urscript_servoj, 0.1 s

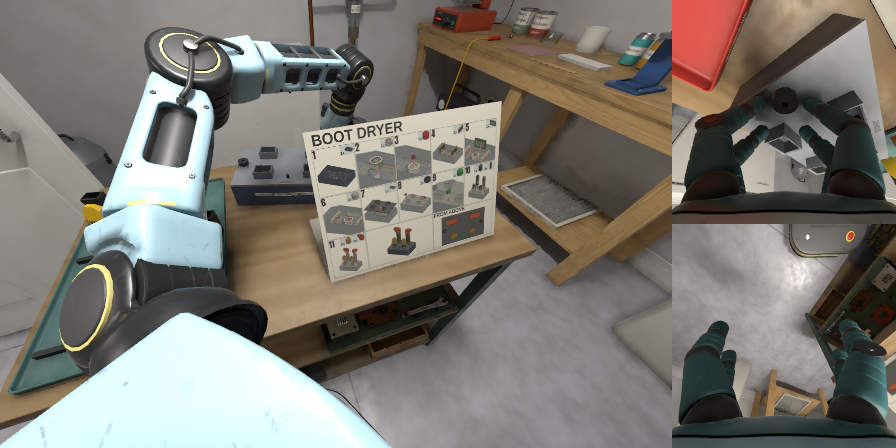R joints -11 131 25 119 -49 79 129, 381 -260 184, 0 0 -100, 0 100 0, 112, tips 19 -66 131, 19 66 131, -19 66 131, -19 -66 131. L joints -55 132 42 70 -76 84 -161, 540 461 101, -4 26 -97, -99 -13 0, 37, tips 19 27 131, 19 -26 131, -19 -26 131, -19 26 131. Torso joints 573. Base. Head 42 48. Camera 112 53 472, 49 45 -75, 67 -74 0
servoj([-0.1847, 2.2924, 0.4444, 2.0856, -0.8607, 1.3794, 2.2509]) # right
rq_move(0) # right
set_thumb([0.019, -0.066, 0.131]) # right
set_index([0.019, 0.066, 0.131]) # right
set_middle([-0.019, 0.066, 0.131]) # right
set_ring([-0.019, -0.066, 0.131]) # right
servoj([-0.9649, 2.3000, 0.7283, 1.2161, -1.3246, 1.4720, -2.8159]) # left
rq_move(171) # left
set_thumb([0.019, 0.027, 0.131]) # left
set_index([0.019, -0.026, 0.131]) # left
set_middle([-0.019, -0.026, 0.131]) # left
set_ring([-0.019, 0.026, 0.131]) # left
set_torso([0.573])
set_base([0.000, 0.000, 0.0000])
set_head([0.7343, 0.8388])

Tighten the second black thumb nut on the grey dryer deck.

servoj([-0.9501, 2.3027, 0.7292, 1.2117, -1.3189, 1.4913, -2.8142]) # left
set_middle([-0.019, -0.025, 0.131]) # left
